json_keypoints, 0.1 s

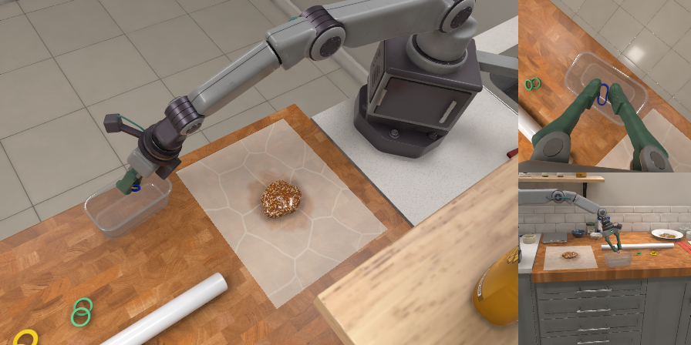R 387 -545 99, 9 -46 -88, -93 28 -25, 13. Camera 820 -315 823, -58 0 -82, -16 98 12
{"arm": {"points": [376.4, -489.1, 205.1, 403.0, -549.6, 103.5, 372.0, -540.2, 95.3]}}

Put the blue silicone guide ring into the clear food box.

{"arm": {"points": [376.8, -489.3, 201.1, 403.3, -549.8, 99.5, 372.5, -540.5, 91.3]}}
